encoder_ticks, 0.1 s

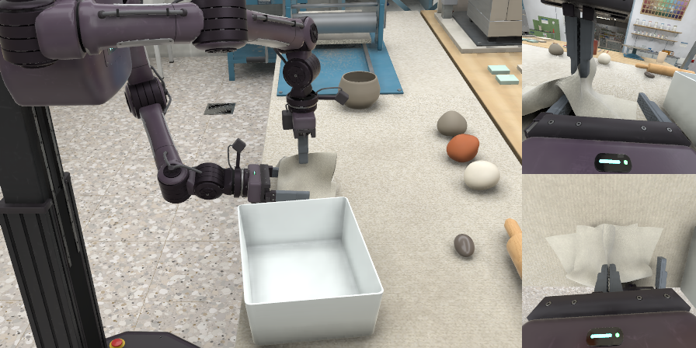R joints 89 -10 -113 59 -70 10 -25, 501 82 92, 0 0 -100, 10 -100 0, 2. L joints 5 7 -69 76 71 -7 -155, 497 30 50, 99 10 -10, 11 -99 8, 109. Torso joints 841. Camera 516 -1153 721, -8 88 -48, 100 7 -5
3061,1935,767,2722,1252,2163,1769,2,2106,2130,1266,2909,2854,1970,284,109,841

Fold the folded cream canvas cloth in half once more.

3061,1935,767,2722,1252,2163,1769,0,2109,2118,1254,2883,2878,2006,275,109,841
